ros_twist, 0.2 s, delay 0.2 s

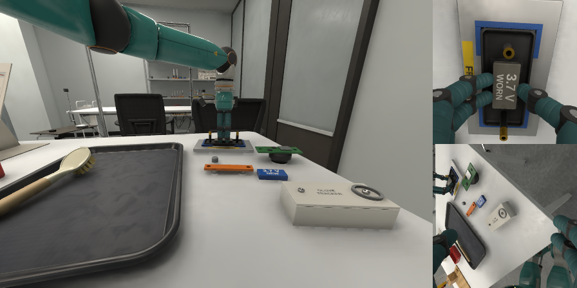R 436 -258 960, 23 60 -77, -27 -72 -64, 109, tips 0 -64 145, 12 63 146, -12 62 147. L 666 209 788, 1 0 -100, 94 33 0, 26, tips 0 22 145, 12 -21 147, -12 -21 146. Base. Head 22 17. Camera 177 35 923, 88 36 -29, 38 -92 0

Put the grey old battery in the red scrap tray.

right_twist: {linear: {x: 0.000, y: 0.000, z: 0.000}, angular: {x: 0.00, y: 0.00, z: 0.00}}
right_gripper: {position: 0.110}
right_thumb: {thumb_x: 0.000, thumb_y: 0.000, thumb_z: 0.000}
right_index: {index_x: 0.000, index_y: 0.000, index_z: 0.000}
right_middle: {middle_x: 0.000, middle_y: 0.000, middle_z: 0.000}
left_twist: {linear: {x: 0.001, y: -0.003, z: 0.013}, angular: {x: 0.00, y: 0.00, z: 0.00}}
left_gripper: {position: 0.010}
left_thumb: {thumb_x: 0.000, thumb_y: 0.000, thumb_z: 0.000}
left_index: {index_x: 0.000, index_y: 0.000, index_z: 0.000}
left_middle: {middle_x: 0.000, middle_y: 0.000, middle_z: 0.000}
cmd_vel: {linear: {x: 0.000, y: 0.000}, angular: {z: 0.00}}
head: {pan: 0.00, tilt: 0.00}
